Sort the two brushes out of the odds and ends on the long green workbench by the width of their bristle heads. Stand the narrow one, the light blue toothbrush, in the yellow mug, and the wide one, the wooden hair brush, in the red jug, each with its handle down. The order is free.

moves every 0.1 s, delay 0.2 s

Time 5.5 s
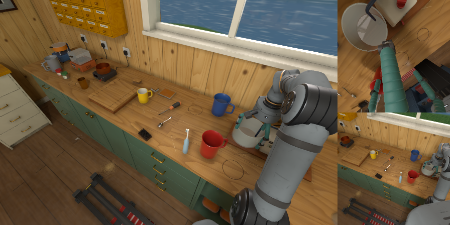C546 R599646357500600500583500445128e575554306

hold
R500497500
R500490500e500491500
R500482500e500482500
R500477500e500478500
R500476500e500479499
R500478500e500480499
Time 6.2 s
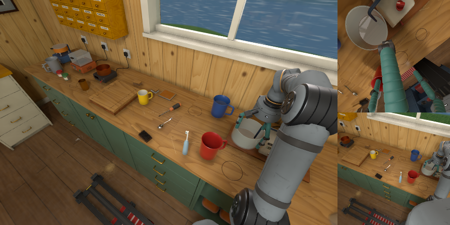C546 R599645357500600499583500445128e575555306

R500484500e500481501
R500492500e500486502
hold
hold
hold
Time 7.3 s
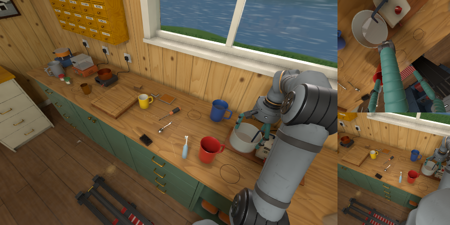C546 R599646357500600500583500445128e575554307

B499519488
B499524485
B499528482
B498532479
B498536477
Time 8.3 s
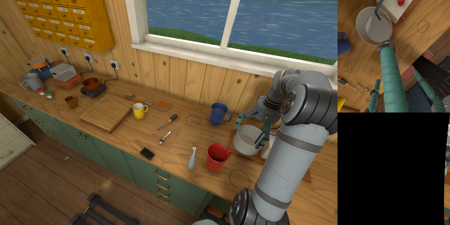C546 R599646357500600500583500445128e576554306

B488558464
R499500500 B486560463
B485563462
B482565460
B478567459
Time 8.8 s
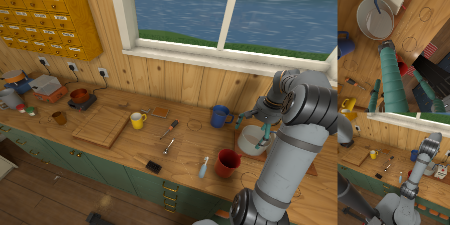C546 R599645357500600500583500445128e577554306

B476568458
B474568457
B472567457
B469567457
B466566457
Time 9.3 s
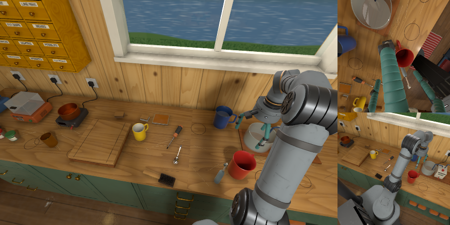C546 R599646357500600500583500445128e578554306

B465565457
B463564457
B461561457
B460558458
B459556459
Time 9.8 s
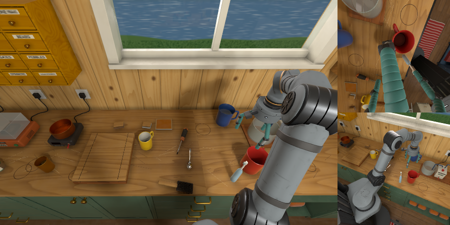C546 R599646357500600500583500445128e578554307

B459553461
B459549462
B459546463
B460543464
B462539466
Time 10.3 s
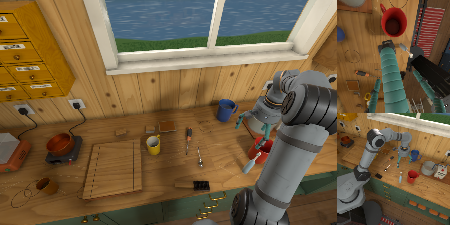C546 R599646357500600500583500445128e577554307

B463535468
B465532470
B467529473
B469525475
B472522477
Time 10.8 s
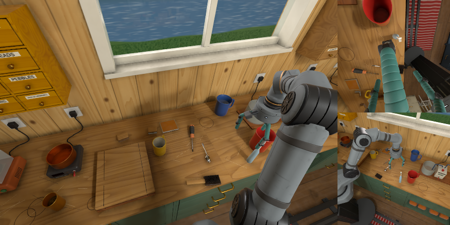C546 R599646357500600500583500445128e577554308

B475519480
B478516482
B482513485
B485511488
B488508491
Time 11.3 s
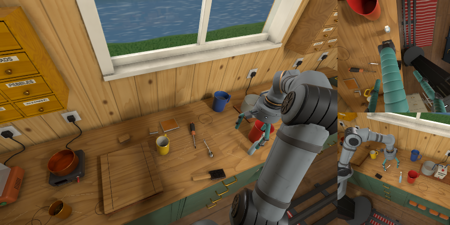C546 R599646357500600500583500445128e576554307

B492505494
B496503496
hold
hold
hold
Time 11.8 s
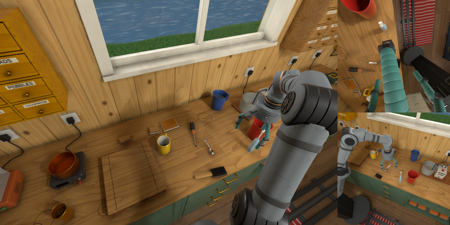C546 R599646357500600500583500445128e575554307

hold
R501498502501502498460
R502496505502505495460
R502495508504508492460
R503495510506511489460
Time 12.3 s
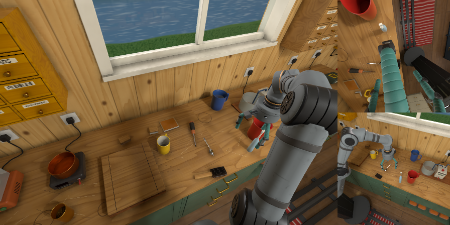C546 R599645358502600500582499443125e575554306

R504496512507515486460
R504499512508517484465
R503501512508517483500
R503502511508517483500
R503504510509517482500
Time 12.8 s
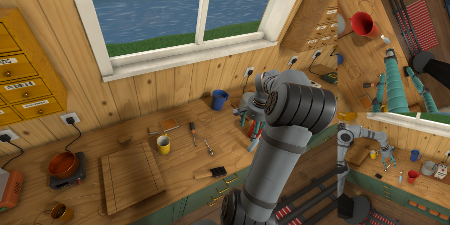C546 R601644363526596509563490423082e564552305

R504506510509517482500
R503507510508517483500
R504508509508517483500
R506510509509517482500
R507512508509517482500
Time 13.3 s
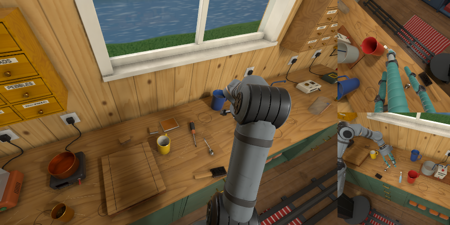C546 R603647369557581509531488406070e551556311

R508514507508515484500
R509515506506513486500
R508513504504510490500
R506510503503506493500
R504505501
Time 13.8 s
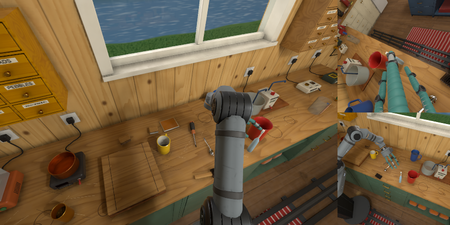C546 R607654372579561499501498400070e543571325

R501501500501500499500
hold
hold
R506503501
R513507502
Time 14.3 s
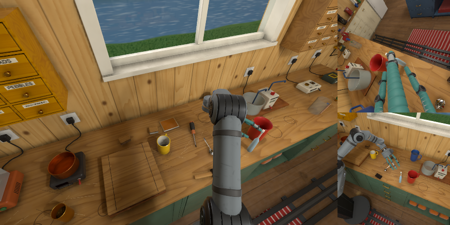C546 R608655373581558498498500400070e543576328

R522514501
R528519500
R532522498
R531521498
R525517498
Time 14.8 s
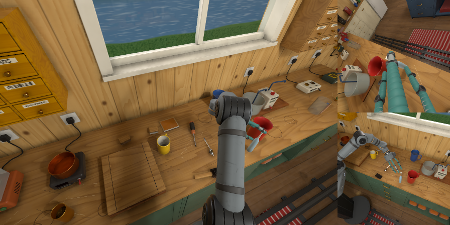C546 R618662373582558498497500400070e549580331

R518513499
R513510499
R510506499
R506503500
R502501500
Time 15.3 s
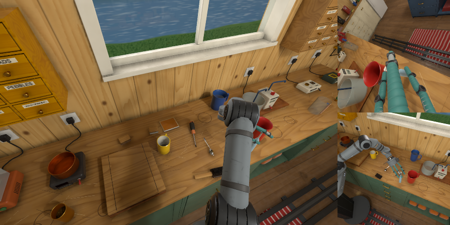C546 R630670373581558498498500400070e558586333

hold
hold
R500501501500500500460
R500502503500500500460
R500501502500500500460
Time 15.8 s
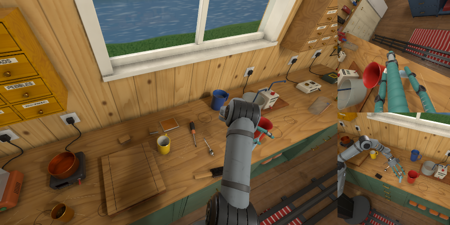C546 R631671373581558498498500400070e559587333

hold
hold
hold
R500500500500500500460
R500500500500500500460
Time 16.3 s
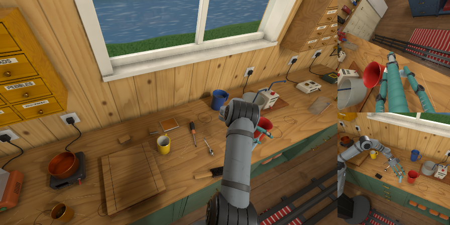C546 R631671373581558498498500400060e559587334

R500500500500500500460
R500500500500500500461
hold
hold
hold
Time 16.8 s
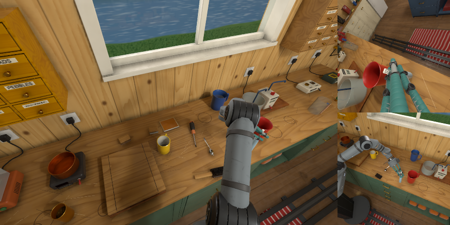C546 R631671373581558498498500400017e559587334

R500493500
R499484501
R494472500
R488463500
R478458501500499500500
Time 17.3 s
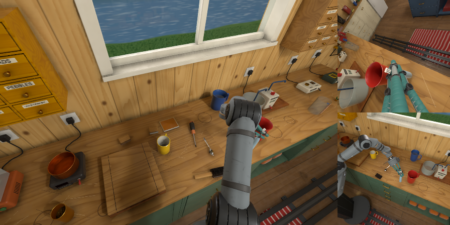C546 R630667373581558498498500400011e558585333

R469459502499498499500
R460465503499495499500
R455472503500493499500
R451478502500492499500
R449483502499492500500
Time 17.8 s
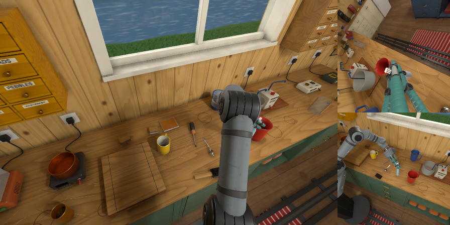C546 R617648374581558502503500400011e548571325

R447487504499491500500
R447491504499491500500
R447493503500492500500
R446495503500492500500
R446497503499492500500
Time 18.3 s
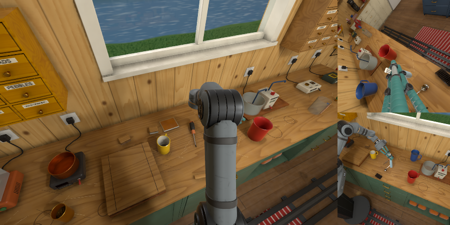C546 R586638375580558517521499402011e531562315

R446498503499492500500
R446499503500493500500
R446500503500493500500
R446501503500493500500
R446502503500494500500
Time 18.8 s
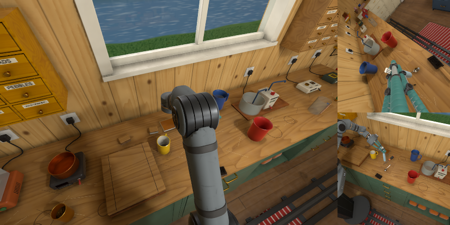C546 R557637377577558528535498406011e516561310

R446503503500494500500
R446503503500494500500
R446503503500495500500
R447504503500495500500
R447504503500495500500
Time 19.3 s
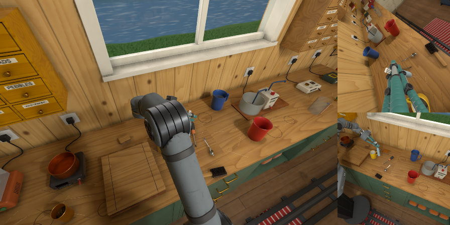C546 R527638378573557536545498411011e500566307

R448504503500496500500
R451504503500497500500
R457504503501497500500
R468503502
R480502501500498500500
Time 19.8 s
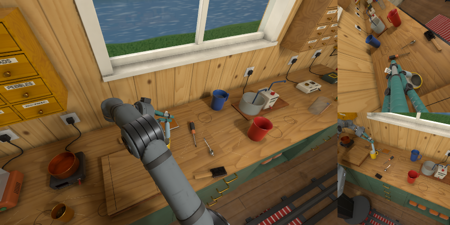C546 R499641379571558540551497414011e485578307

R491501501500499500500
hold
hold
hold
R505502497
R510507493
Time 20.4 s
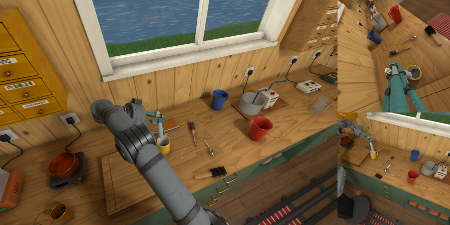C546 R492642379570557542553498415011e479585306

R511520491
R509532492e498502498
R506541495e495513502
R502542498e495519505
R501535499
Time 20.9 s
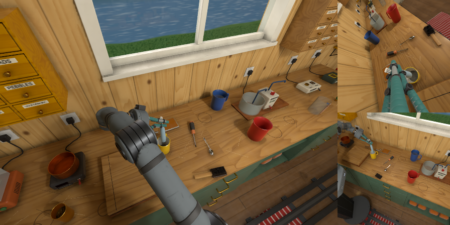C546 R496650376570557542553498415011e479583305

R501526500
R500518499
R499513499
R499507500
hold
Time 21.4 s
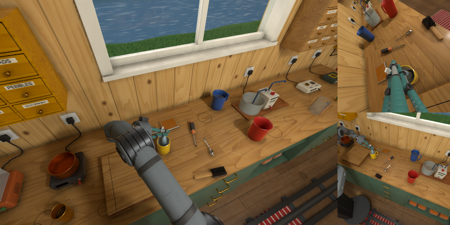C546 R497667376571557542552498415011e477592308

hold
hold
hold
R500500500500500500540
R500501500500500500540
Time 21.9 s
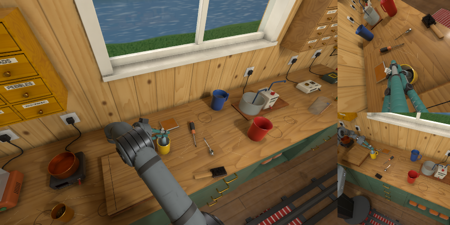C546 R497669376570557542553498415011e477593308

R500501500500500500540
R500501499500500500540
R500501499500500500540
R500501498500499500540
R501501498500500500540
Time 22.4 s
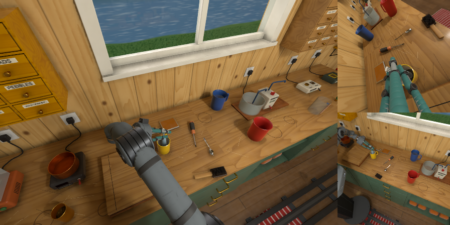C546 R497669376570557542553498415034e477593309

R501501498500500500540
R501501498500500500532
R500499497
R497494496
R494487494
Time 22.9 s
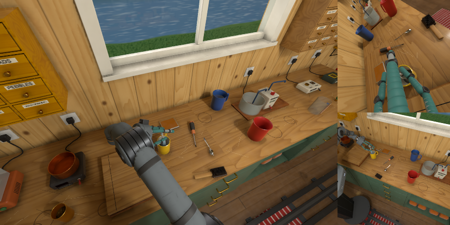C546 R497669375570557543553498415074e477592308

R495477488
R500470482500502501500
R512471480502510506500
R525478480504518510500
R533487482505521511500
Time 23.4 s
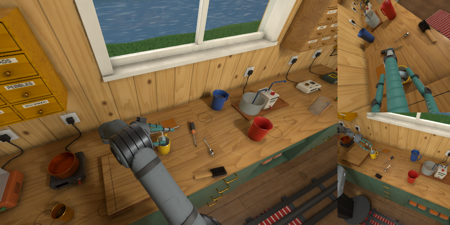C546 R496658368570558541551499414091e477584303

R535493484505522512500
R536497485505522512500
R536500486505522512500
R537503487505522512500
R538504488505522512500
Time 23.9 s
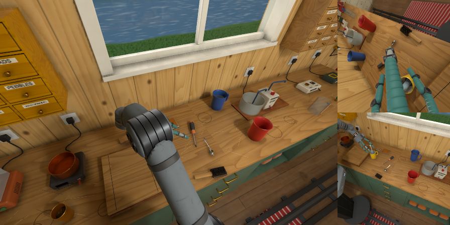C546 R514653359567571521514516402092e490569303

R538506488505521512500
R537508489505521512500
R537509489505521512500e532490500
R537511489505521512500
R537513489505520512500
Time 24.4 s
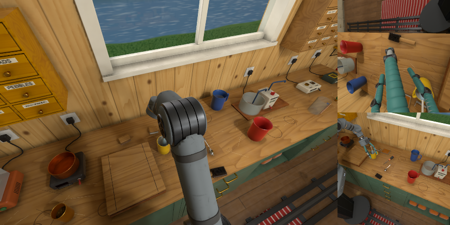C546 R534657353554584504469524408092e508561304

R538514490505520512500
R538516491505521513500
R537518491506521513500
R536521490506521512500
R536523490505521512500
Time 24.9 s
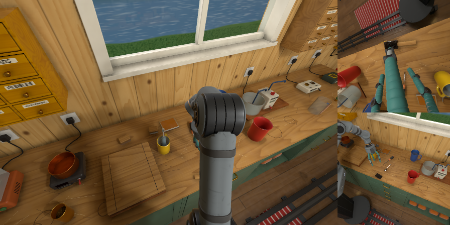C546 R554665347532595495431520430092e527557305

R536527491505520512500
R535531492506520512500
R530532492505518510500
R524531493504515508500
R515525495503510506500
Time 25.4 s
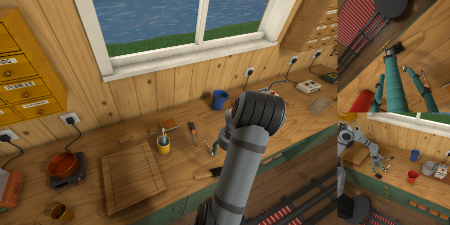C546 R573680342508600497407507464092e550560309

R508517497503506504500
R503509499
hold
R500499500500500500500
R500499500
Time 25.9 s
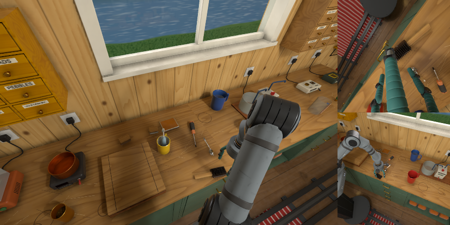C546 R579690341500600500403500477092e563566313

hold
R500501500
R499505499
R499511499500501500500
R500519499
